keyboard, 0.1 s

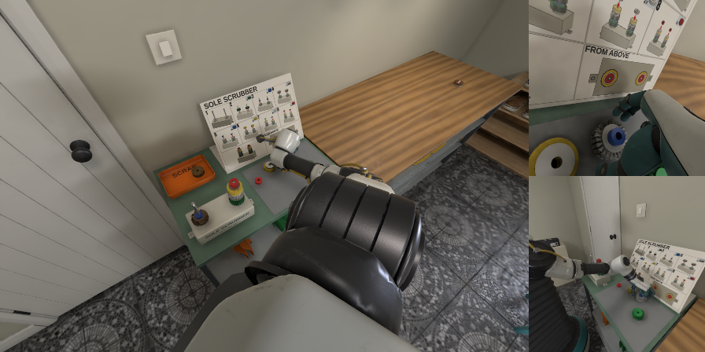R 87 720 662, 0 100 0, 22 0 98, 71, tips 15 4 125, 24 89 126, 6 90 125, -10 40 62, -21 40 58. Base. Head -57 52. Camera 750, 0 79 61, 100 0 0

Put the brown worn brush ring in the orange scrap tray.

> a7 r19 s4 ring 0 0 1 little 0 0 1
